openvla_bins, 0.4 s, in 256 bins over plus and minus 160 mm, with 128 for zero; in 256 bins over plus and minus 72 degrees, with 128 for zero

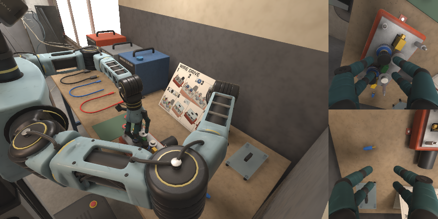R 155 134 607, -6 81 59, -67 -47 57, 40, tips 19 -28 131, 19 28 131, -19 28 131, -19 -28 131. L -104 102 717, 7 84 54, 41 -51 76, 36, tips 19 26 131, 19 -26 131, -19 -26 131, -19 26 131. Base. Camera 1456, 6 -81 -58

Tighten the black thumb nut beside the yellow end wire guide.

128 128 128 128 128 128 92 128 128 128 128 128 128 128 128 128 128 128 128 128 126 136 131 89 100 81 128 128 128 128 128 128 128 128 128 128 128 128 128 128 128
